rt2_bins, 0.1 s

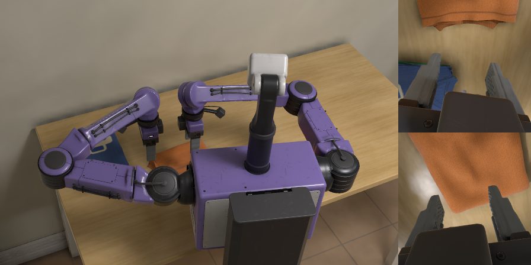R 367 126 137, -1 0 -100, 99 11 -1, 58. L 351 268 138, -1 0 -100, -99 -11 1, 58. Base. Camera -916 321 1466, 70 -12 -70, -14 -99 3

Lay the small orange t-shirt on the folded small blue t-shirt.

0 131 127 128 128 128 137 87 126 127 128 129 127 137 86 128 128 128
